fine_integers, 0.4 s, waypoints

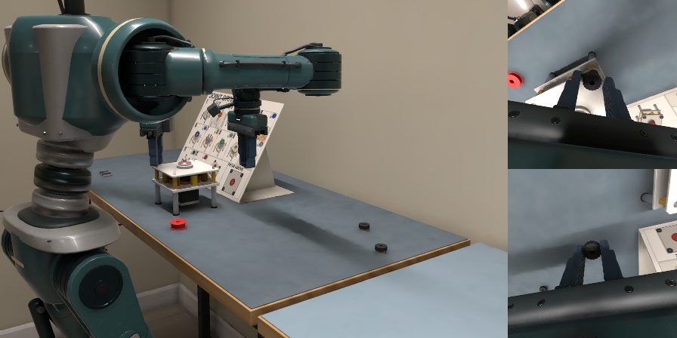R 408 -83 147, 0 0 -100, 18 98 0, 23. L 314 174 125, 1 0 -100, 77 63 1, 32. Base. Camera -480 -1050 455, 67 71 -24, 73 -69 0
40849,-8304,14735,2759,31272,24,2305,31401,17413,12450,13406,28315,38,3223,0,0,0

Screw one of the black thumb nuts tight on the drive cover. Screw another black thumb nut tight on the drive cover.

40849,-8306,14739,2697,31295,11,1166,31390,17396,12451,13561,28257,48,2622,15,-32,3
